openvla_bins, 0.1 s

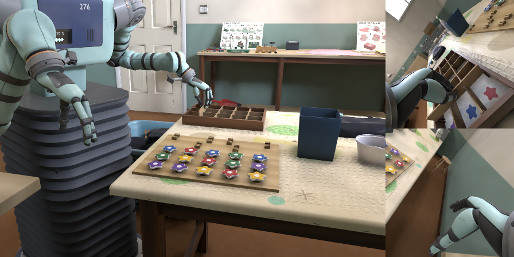R -218 7 578, 0 95 32, 77 21 -61, 81, tips 13 -10 103, 18 89 104, 3 89 105. L 43 -89 1209, 13 93 34, -95 2 30, 0, tips 13 -35 104, 18 -45 105, 3 -45 105. Base. Camera 364, 0 -95 -32

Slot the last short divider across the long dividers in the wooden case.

128 128 128 128 128 128 255 128 128 128 128 128 128 128 128 128 128 128 128 129 130 129 0 128 128 128 128 128 128 128 128 128 128 128 128
